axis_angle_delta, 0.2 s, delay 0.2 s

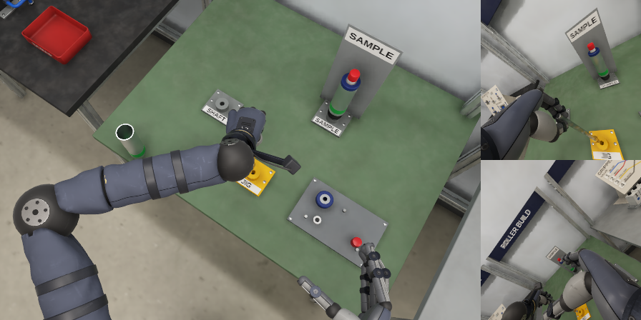R 455 131 457, 36 93 -10, 92 -37 -13, 96, tips 15 -12 123, 21 106 124, 4 106 125, -13 107 122, -28 104 102. L 594 422 265, 11 7 -99, -86 -50 -13, 0, tips 15 -39 124, 24 -57 126, 6 -50 124, -10 -43 56, -22 -41 51. Camera 321 209 1052, 25 24 -94, 68 -73 0

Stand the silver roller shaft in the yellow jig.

right position: 0.0 0.0 0.0
left position: -0.4 -0.8 -0.3; rotation: -0.61 0.69 -0.40 0.7; thumb: 0.1 -1.2 -0.4; index: -0.3 1.0 -0.4; middle: 0.0 0.0 0.0; ring: 0.0 0.0 0.0; little: 0.1 0.1 0.1
